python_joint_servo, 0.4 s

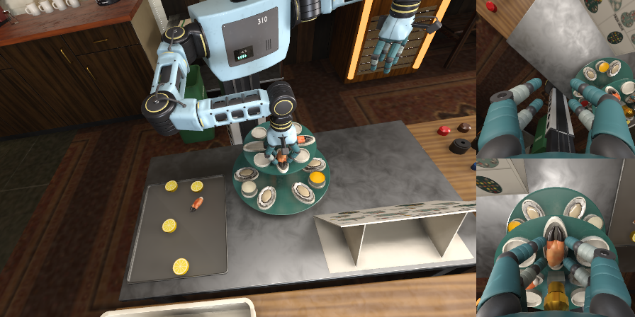R joints 78 31 -84 103 -100 92 3, 441 -75 235, 0 0 -100, -37 -93 0, 26, tips 19 -21 131, 19 21 131, -19 20 131, -19 -21 131. L joints 105 71 -84 115 -76 106 -17, 402 294 402, 0 0 -100, 44 -90 0, 41, tips 18 29 131, 19 -28 132, -19 -28 131, -19 29 131. Torso joints 809. Base. Camera 864 -310 824, -63 14 -77, 39 91 -15
right.servo_j([1.367, 0.550, -1.468, 1.804, -1.742, 1.604, 0.052])
right.gripper.move(0.026)
right.move_thumb(0.019, -0.021, 0.131)
right.move_index(0.019, 0.021, 0.131)
right.move_middle(-0.019, 0.020, 0.131)
right.move_ring(-0.019, -0.021, 0.131)
left.servo_j([1.836, 1.239, -1.458, 2.014, -1.325, 1.857, -0.298])
left.gripper.move(0.041)
left.move_thumb(0.018, 0.029, 0.131)
left.move_index(0.019, -0.028, 0.132)
left.move_middle(-0.019, -0.028, 0.131)
left.move_ring(-0.019, 0.029, 0.131)
torso.move(0.809)
base.move(0.000, 0.000, 0.000)

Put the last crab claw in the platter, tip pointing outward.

right.gripper.move(0.042)
right.move_thumb(0.019, -0.030, 0.131)
right.move_index(0.019, 0.029, 0.131)
right.move_middle(-0.019, 0.029, 0.131)
right.move_ring(-0.019, -0.029, 0.131)
left.move_ring(-0.019, 0.028, 0.131)
